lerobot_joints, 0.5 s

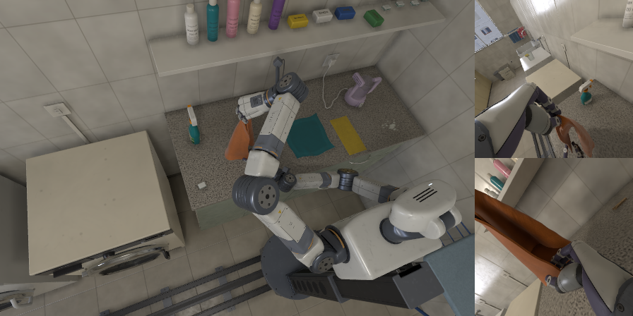R joints 42 -4 -75 87 -39 -52 163, 543 266 161, 41 91 -4, 91 -41 0, 14, tips 16 32 125, 21 62 125, 4 60 125, -13 61 122, -28 64 110. L joints 139 34 -115 82 88 -107 117, 590 290 462, 25 -5 -97, -17 -98 0, 1, tips 13 -33 125, 21 -49 125, 6 -49 126, -12 -47 122, -27 -49 110. Torso joints 755. Base. Camera 125 566 1196, 37 -23 -90, -34 -93 10
{"right_j1.pos": 41.8, "right_j2.pos": -4.4, "right_j3.pos": -75.0, "right_j4.pos": 87.3, "right_j5.pos": -39.0, "right_j6.pos": -52.1, "right_j7.pos": 163.0, "right_grip.pos": 15, "right_thumb_x.pos": 15.5, "right_thumb_y.pos": 32.3, "right_thumb_z.pos": 124.8, "right_index_x.pos": 21.1, "right_index_y.pos": 62.2, "right_index_z.pos": 125.3, "right_middle_x.pos": 4.0, "right_middle_y.pos": 60.4, "right_middle_z.pos": 125.3, "right_ring_x.pos": -12.7, "right_ring_y.pos": 60.6, "right_ring_z.pos": 121.7, "right_little_x.pos": -28.0, "right_little_y.pos": 63.6, "right_little_z.pos": 109.5, "left_j1.pos": 139.2, "left_j2.pos": 33.6, "left_j3.pos": -114.9, "left_j4.pos": 81.6, "left_j5.pos": 87.9, "left_j6.pos": -107.4, "left_j7.pos": 117.3, "left_grip.pos": 1, "left_thumb_x.pos": 13.2, "left_thumb_y.pos": -33.3, "left_thumb_z.pos": 124.7, "left_index_x.pos": 20.9, "left_index_y.pos": -48.7, "left_index_z.pos": 125.1, "left_middle_x.pos": 5.8, "left_middle_y.pos": -48.9, "left_middle_z.pos": 125.9, "left_ring_x.pos": -12.4, "left_ring_y.pos": -46.9, "left_ring_z.pos": 122.0, "left_little_x.pos": -27.2, "left_little_y.pos": -49.2, "left_little_z.pos": 109.5, "t1.pos": 755.3, "forward.pos": 0.0, "left.pos": 0.0, "turn_left.pos": 0.0}

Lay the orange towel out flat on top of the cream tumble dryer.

{"right_j1.pos": 41.8, "right_j2.pos": -4.4, "right_j3.pos": -75.0, "right_j4.pos": 87.4, "right_j5.pos": -39.0, "right_j6.pos": -52.1, "right_j7.pos": 163.0, "right_grip.pos": 0, "right_thumb_x.pos": 15.2, "right_thumb_y.pos": 43.0, "right_thumb_z.pos": 124.9, "right_index_x.pos": 21.1, "right_index_y.pos": 52.7, "right_index_z.pos": 125.4, "right_middle_x.pos": 4.0, "right_middle_y.pos": 50.9, "right_middle_z.pos": 125.4, "right_ring_x.pos": -12.7, "right_ring_y.pos": 50.6, "right_ring_z.pos": 121.8, "right_little_x.pos": -27.5, "right_little_y.pos": 52.2, "right_little_z.pos": 109.6, "left_j1.pos": 139.2, "left_j2.pos": 33.6, "left_j3.pos": -114.9, "left_j4.pos": 81.6, "left_j5.pos": 88.0, "left_j6.pos": -107.5, "left_j7.pos": 117.3, "left_grip.pos": 0, "left_thumb_x.pos": 19.6, "left_thumb_y.pos": -68.4, "left_thumb_z.pos": 108.9, "left_index_x.pos": 18.6, "left_index_y.pos": -30.7, "left_index_z.pos": 116.4, "left_middle_x.pos": 4.9, "left_middle_y.pos": -37.9, "left_middle_z.pos": 119.7, "left_ring_x.pos": -12.4, "left_ring_y.pos": -47.5, "left_ring_z.pos": 121.9, "left_little_x.pos": -27.1, "left_little_y.pos": -49.1, "left_little_z.pos": 109.5, "t1.pos": 755.3, "forward.pos": 0.0, "left.pos": 0.0, "turn_left.pos": 0.0}
